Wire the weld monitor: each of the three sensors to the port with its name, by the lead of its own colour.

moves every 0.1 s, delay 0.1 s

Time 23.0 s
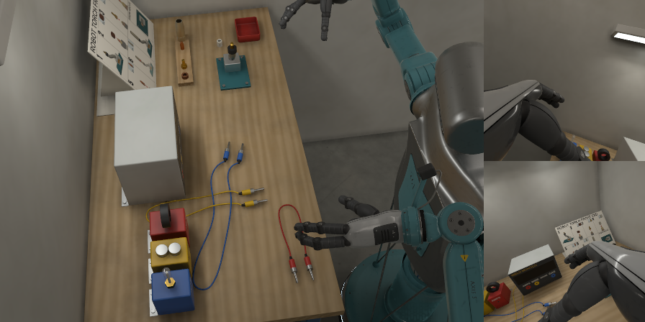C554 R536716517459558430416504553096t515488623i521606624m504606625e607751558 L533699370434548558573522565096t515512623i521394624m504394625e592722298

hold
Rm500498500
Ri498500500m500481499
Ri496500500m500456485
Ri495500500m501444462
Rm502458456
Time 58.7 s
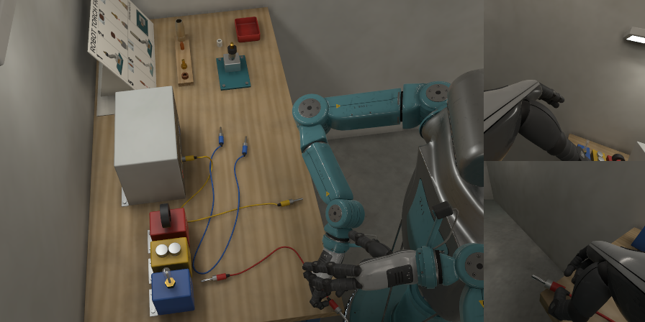C554 R549801370527589462418500443013t517527606i517567607m506543574e541753475 L535699352434548558573522565096t515512623i521394624m504394625e594722280

R501511499
R500511500
R500509500
R500505500
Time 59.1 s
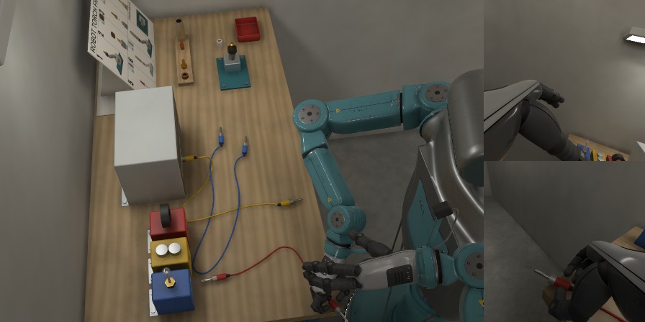C554 R549806369526589463418500443013t517527606i517567607m506543574e541755473 L535699352434548558573522565096t515512623i521394624m504394625e594722280

hold
hold
R500501500t500502500i500497500
R501501500t501504500i501495500
hold
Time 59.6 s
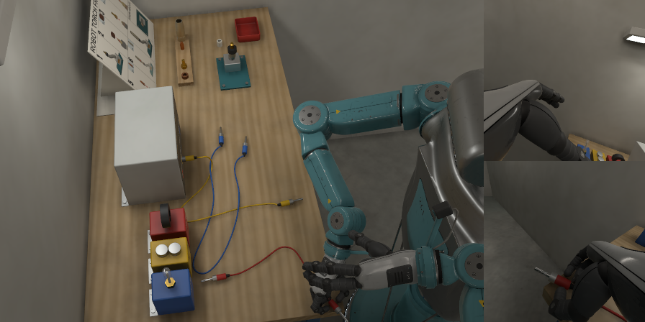C554 R549807369526589463418500443012t517528606i517565608m506543574e542757473 L535699352434548558573522565096t515512623i521394624m504394625e594722280

Rt501503500i501495500
Rt500502500i500495500
Ri500495500
Rt499502500i500495500
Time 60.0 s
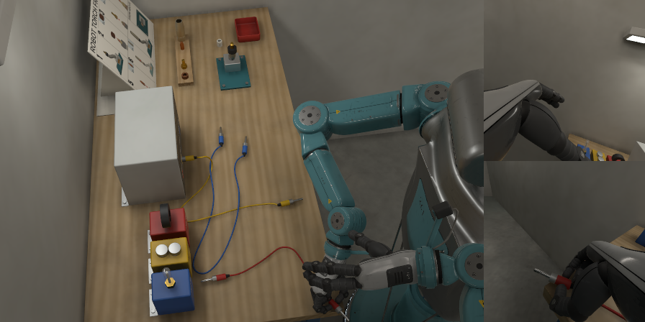C554 R550807369526589463418500443005t518532606i518560608m506543574e542757473 L535699352434548558573522565096t515512623i521394624m504394625e594722280

Rt500502499i500497498
R500498500t501510495i502491494m500500497
R500495500t502516491i503485490
R500491500t502517490i503484489m500500497e498491499
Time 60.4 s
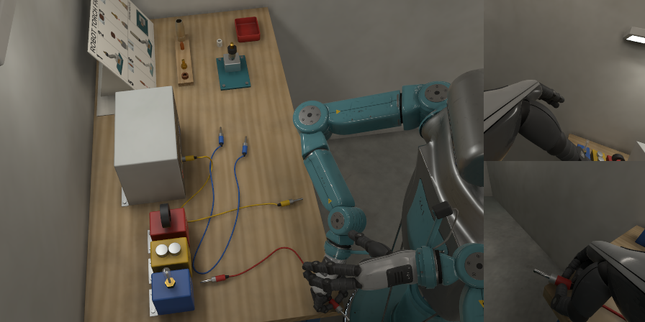C554 R550806369526589463418500443003t518533606i518558607m506544573e542757473 L535699352434548558573522565096t515512623i521394624m504394625e594722280

R500489500t502519490i504482489m500500497
R500488500t502517491i503483490m500500497
R500488500t501513494i502486493m500500497
R500491500t501509496i502491495m500500497
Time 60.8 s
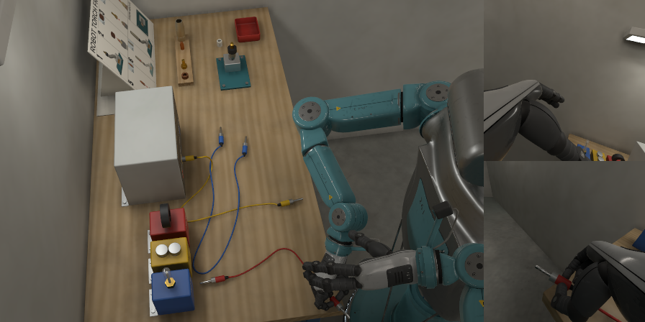C554 R550802369526589463418500443002t518534606i518557608m507544569e541753473 L535699352434548558573522565096t515512623i521394624m504394625e594722280

R500494500t501508496m500500497
Rm500500497
Rm500500497
hold
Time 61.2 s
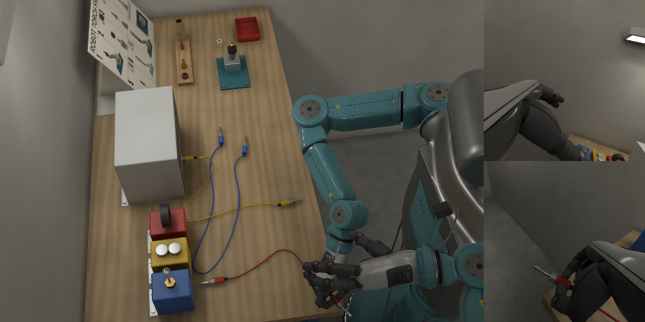C554 R550800369526589463418500443002t518534606i519557608m507544565e540751473 L535699352434548558573522565096t515512623i521394624m504394625e594722280

Rt501509495i502490494m500501498
Rt501510495
Rm500501499
Ri501489493
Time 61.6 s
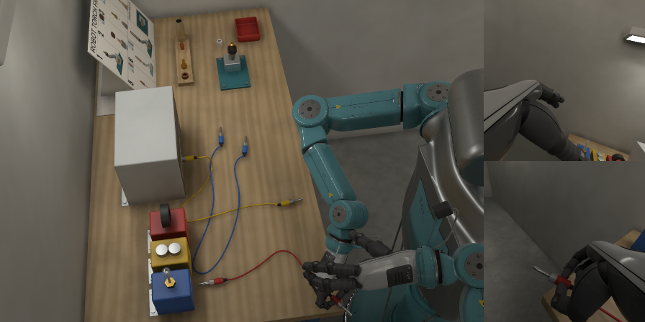C554 R550800369526589463418500443003t518534606i520557608m507545563e540751473 L535699352434548558573522565096t515512623i521394624m504394625e594722280

Rt501511494
hold
hold
hold
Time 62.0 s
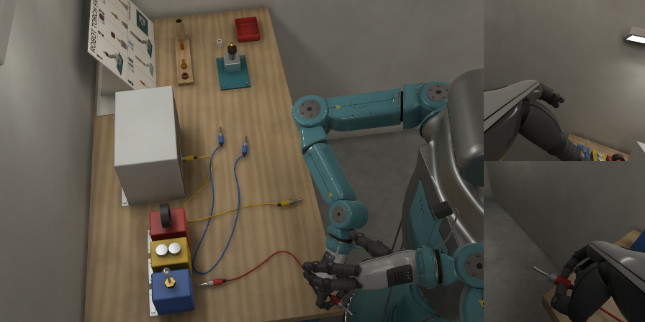C554 R550800369526589463418500443003t518534606i520557608m507545563e540751473 L535699352434548558573522565096t515512623i521394624m504394625e594722280

hold
hold
hold
hold
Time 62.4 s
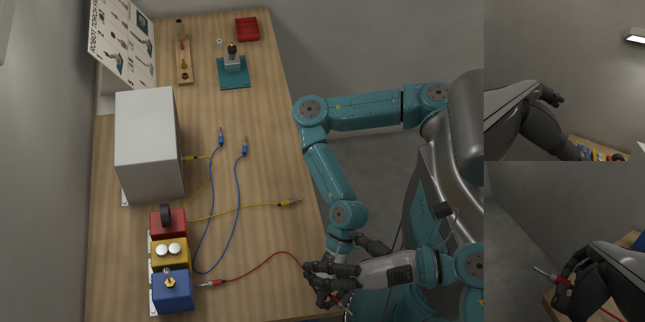C554 R550800369526589463418500443003t518534606i521557608m507545563e540751473 L535699352434548558573522565096t515512623i521394624m504394625e594722280

hold
hold
R494489504500502499500
R488479509499505498500
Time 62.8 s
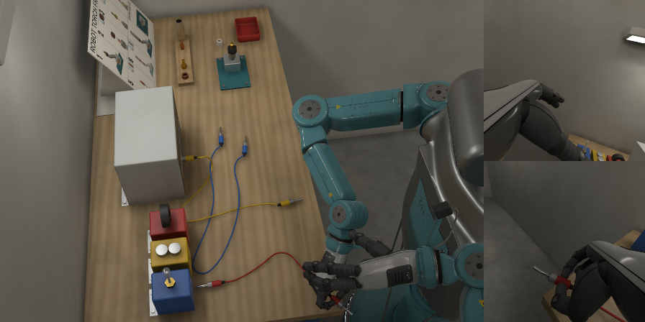C554 R550799369526589463418500443003t518534606i521557608m507545563e540751473 L535699352434548558573522565096t515512623i521394624m504394625e594722280

R482478514496512495500
R480482517493518492500e503499522
R478485519492521490500
R477486519492522491500
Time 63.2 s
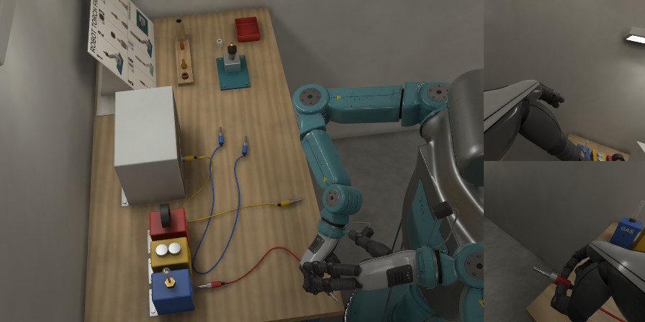C554 R542790375525584452409504460003t518534606i521557608m507545563e541749480 L535699352434548558573522565096t515512623i521394624m504394625e594722280

R478488519493523491500
R479490519493523492500
R478491519494524492500e505503513
R477492520494524493500e504502510
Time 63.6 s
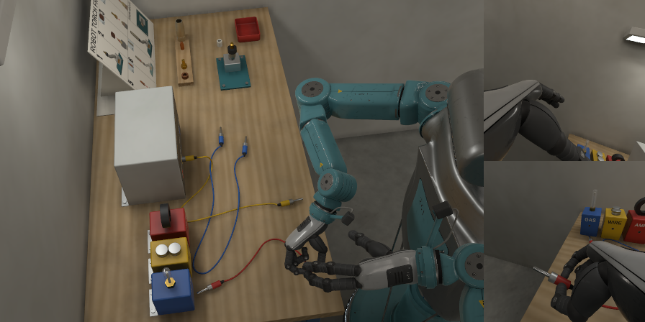C554 R532785383516575436401514491003t518534606i521557608m507545563e543752488 L535699352434548558573522565096t515512623i521394624m504394625e594722280

R478493519495524494500e503502508
R478495519495524494500e502503504
R477496519496524494500t502512494i500488492
R477498520497524493500
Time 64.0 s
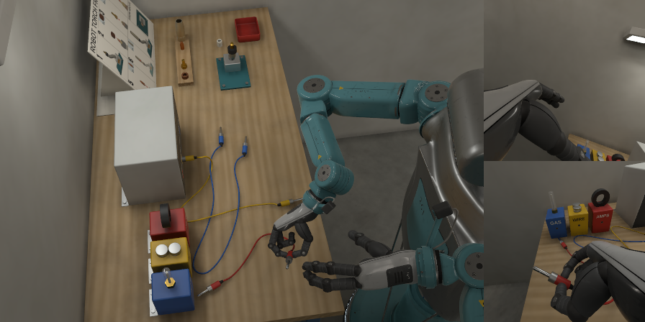C554 R522782391499569427406524524003t518534606i520557608m507545563e545752492 L535699352434548558573522565096t515512623i521394624m504394625e594722280

R476498520498525493500
R476499519499525492500t502513493
R475502519500524491500t502515492i502486491e497497493
R474503519501523490500t503516491i503485490e496494492
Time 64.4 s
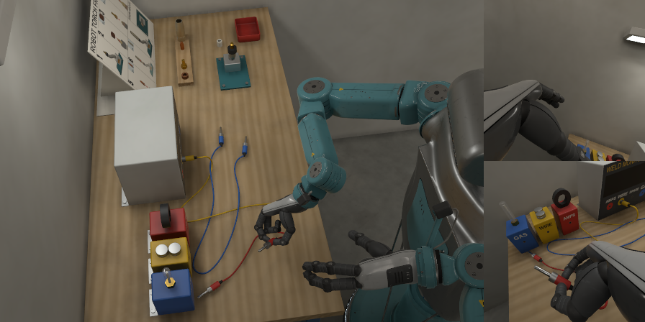C554 R511781399481568429424535554003t518534606i519557608m507545563e545754491 L535699352434548558573522565096t515512623i521394624m504394625e594722280

R473504520501523489500i503484489
R473506520501522488500
R472509521500521486500t502517490
R471511521500519484500t502518489i504483488
